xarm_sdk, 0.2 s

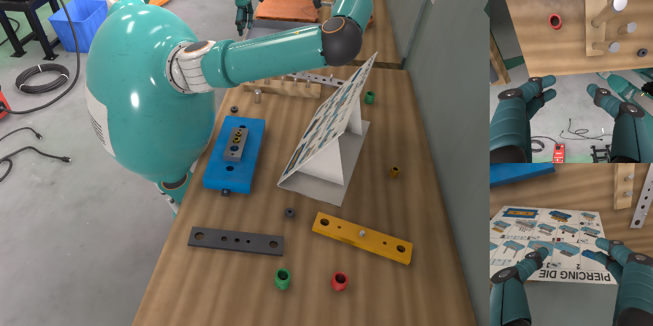R 420 -308 309, -1 0 -100, 82 58 -1, 69, tips 0 -44 146, 12 43 146, -12 43 146. L 415 140 210, -1 -1 -100, -82 -58 1, 45, tips 0 32 145, 12 -31 147, -12 -30 147. Base. Camera -335 -911 784, 41 57 -71, 81 -59 -1
right.set_servo_cartesian([419.6, -307.6, 308.9, -179.5, -0.1, 125.2])
right.set_gripper_position(466)
right.move_thumb(0.0, -43.5, 145.7)
right.move_index(11.5, 42.9, 146.4)
right.move_middle(-11.5, 42.5, 146.5)
left.set_servo_cartesian([415.0, 140.4, 210.1, 179.5, -0.3, -54.9])
left.set_gripper_position(305)
left.move_thumb(0.0, 31.9, 145.2)
left.move_index(11.5, -30.6, 146.5)
left.move_middle(-11.5, -30.4, 146.6)
base.move(0.0, 0.0, 0.0)

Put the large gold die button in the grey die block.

right.set_servo_cartesian([418.8, -307.7, 311.8, -179.8, 0.1, 125.2])
right.set_gripper_position(468)
right.move_thumb(0.0, -43.5, 145.8)
right.move_index(11.5, 43.2, 146.4)
right.move_middle(-11.5, 42.4, 146.4)
left.set_servo_cartesian([414.8, 140.2, 213.0, 179.7, -0.5, -54.9])
left.set_gripper_position(304)
left.move_thumb(0.0, 32.2, 146.0)
left.move_index(11.5, -31.1, 146.7)
left.move_middle(-11.5, -30.7, 146.6)
